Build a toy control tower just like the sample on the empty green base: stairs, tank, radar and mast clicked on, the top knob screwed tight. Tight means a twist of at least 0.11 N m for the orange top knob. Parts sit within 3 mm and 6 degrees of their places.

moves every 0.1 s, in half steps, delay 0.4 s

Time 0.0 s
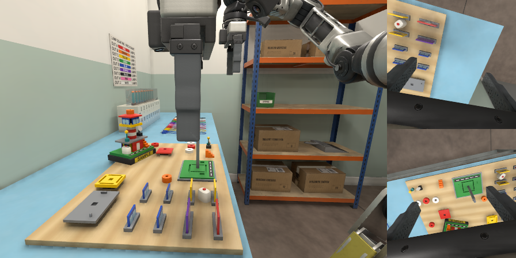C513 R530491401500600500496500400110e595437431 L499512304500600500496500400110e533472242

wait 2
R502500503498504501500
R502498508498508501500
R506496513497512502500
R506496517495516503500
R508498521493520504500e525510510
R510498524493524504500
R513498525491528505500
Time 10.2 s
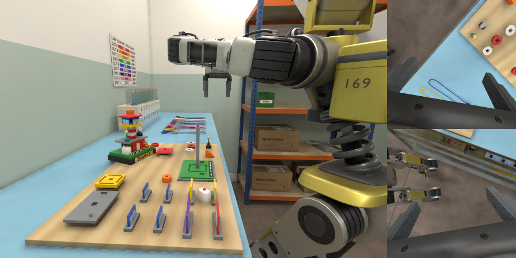C513 R591495467464591477446500584110e679469474 L526512470500600500411500454110e489471409

B500500577
B500500579
B500500580
B500500580
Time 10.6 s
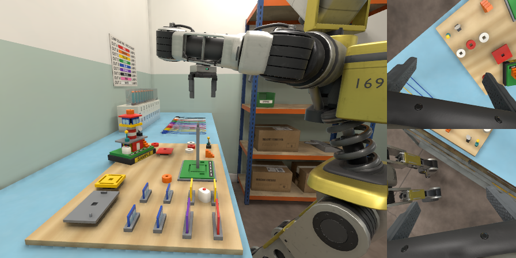C513 R573495463470591471431500572110e657469488 L508512454500600500422500437110e484471387

B500500580
B500500578
B500500575
B500500572
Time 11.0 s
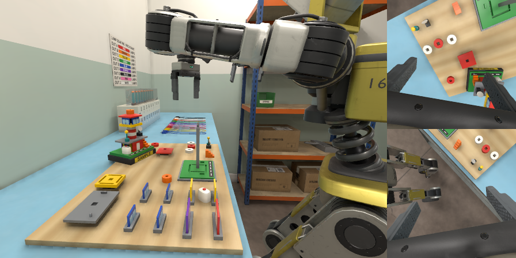C513 R552495455478591464415500553110e628469499 L491512430500600500440500420110e484471359

B500500567
B500500562
B500500556
B500500549
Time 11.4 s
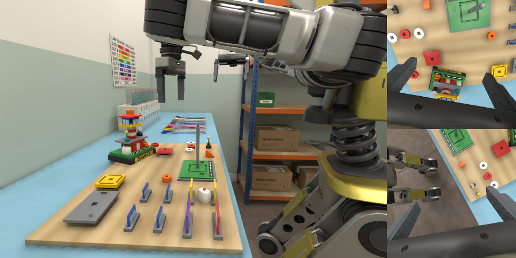C513 R534495441487591460405500531110e597469502 L481512402500600500460500408110e491471332

L501500502 B500500542
B500500534
B500500526
R501500502 B500500517
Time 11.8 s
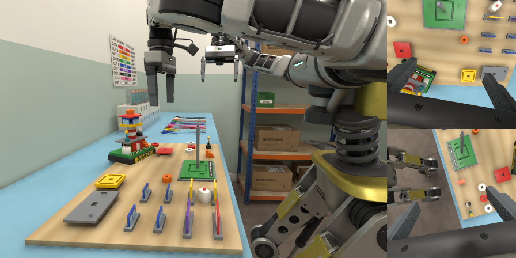C513 R522495428495591458401500512110e572469500 L478512379500600500479500402110e501471312

L500500503 B500500509
hold
hold
hold
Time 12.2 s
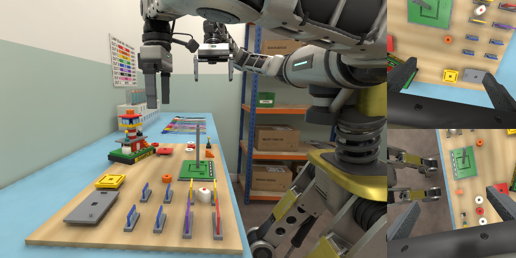C513 R517495419500591458400500501110e559469496 L478512366500600500490500401110e509471302

hold
E503500
E522501
E551502
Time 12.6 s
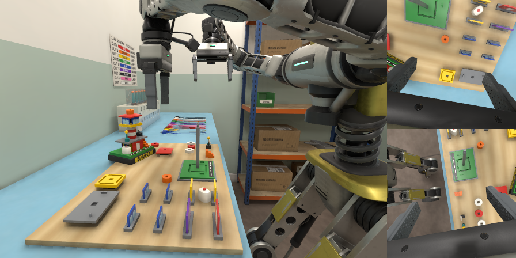C513 R517495418500591458400500500110e557469496 L478512365500600500491500400110e510471301

E579503
E592504
E582504
E553502
hold
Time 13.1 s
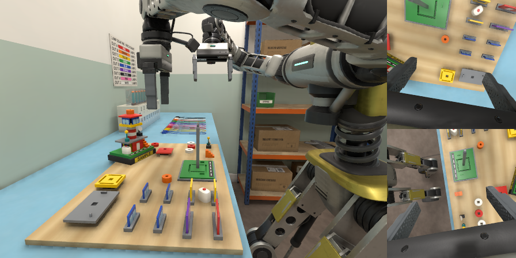C513 R517495418500591458400500500110e557469496 L478512365500600500491500400110e510471301

hold
hold
hold
hold
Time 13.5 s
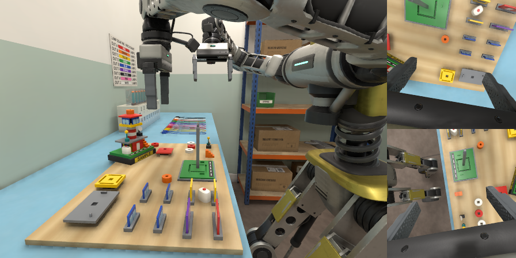C513 R517495418500591458400500500110e557469496 L478512365500600500491500400110e510471301

hold
R498512500500504500500
R496528499500510500500
R494550499502518500500
R490568499502528500500
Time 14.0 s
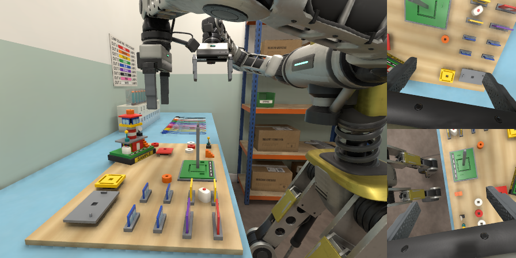C513 R517495418500591458400500500110e557469496 L478512365500600500491500400110e510471301

R488578500502538500500
R490582501502544500460
R494580499502548500460
R496574497502552500460
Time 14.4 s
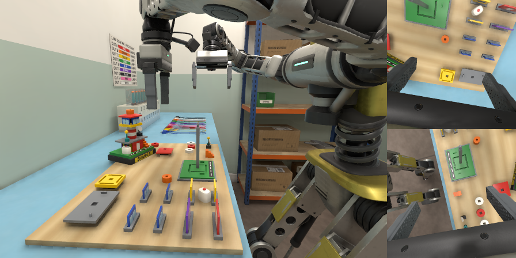C513 R515503418496591459401500510110e558471497 L478512365500600500491500400110e510471301

R498566498502552500460e498506500
R500560502502552500464
R501556504502552498500
R500554502502552498500
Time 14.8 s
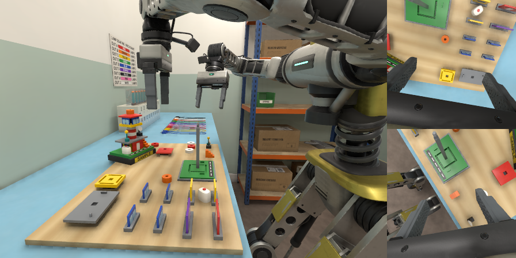C513 R513521418483592464410500544069e560476499 L478512365500600500491500400110e510471301

R498548500502552498500
R498544498502552498500
R498544498502554498500
R500544500502554498500e456516473
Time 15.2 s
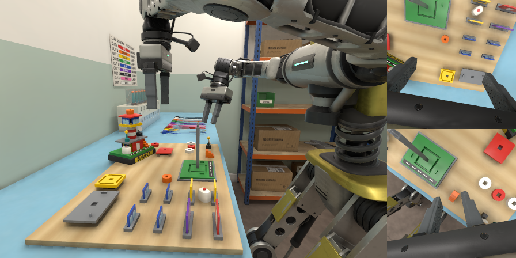C513 R513534418472592474434500575032e559479498 L478512365500600500491500400110e510471301

R501542504502550498500e463518477
R501540504500548498500e467520476
R500536502500540498500
R498528502500528498500
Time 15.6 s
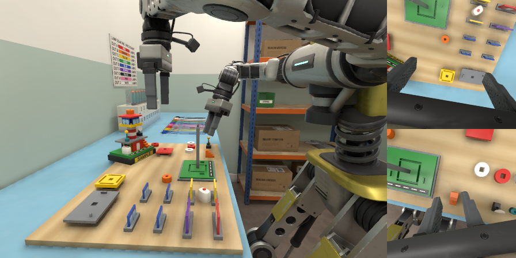C513 R513545418466593489469500595032e550482494 L478512365500600500491500400110e510471301

R498520500500516498500
R500514500
hold
hold
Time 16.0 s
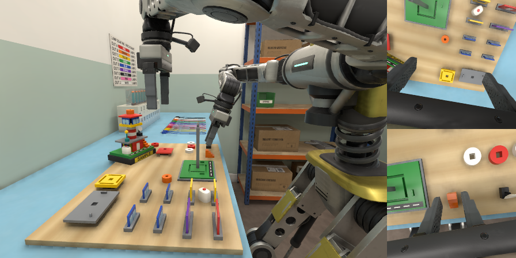C513 R513553418465594500501500600032e543487489 L478512365500600500491500400110e510472301

R500500500
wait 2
R500504500
R500510498
R502518498
